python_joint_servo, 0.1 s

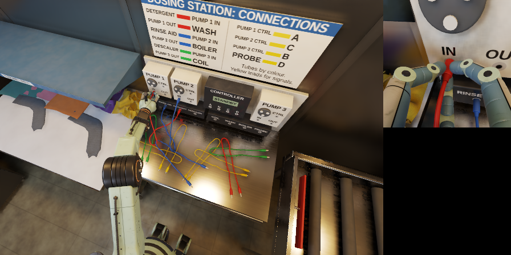R joints -28 43 81 25 -29 102, 734 344 1082, 93 27 -25, 10 -83 -56, 8, tips 0 -11 146, 11 6 146, -12 7 146. Torso joints 280. Base. Camera 199 -141 1909, 44 20 -88, 38 -93 -2
arm.servo_j([-0.488, 0.744, 1.422, 0.436, -0.509, 1.784])
arm.gripper.move(0.008)
arm.move_thumb(0.000, -0.011, 0.146)
arm.move_index(0.011, 0.006, 0.146)
arm.move_middle(-0.012, 0.007, 0.146)
torso.move(0.280)
base.move(0.000, 0.000, 0.000)

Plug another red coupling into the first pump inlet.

arm.servo_j([-0.483, 0.764, 1.386, 0.438, -0.490, 1.781])
arm.gripper.move(0.036)
arm.move_thumb(0.000, 0.019, 0.125)
arm.move_index(-0.025, -0.014, 0.113)
arm.move_middle(0.026, -0.015, 0.112)
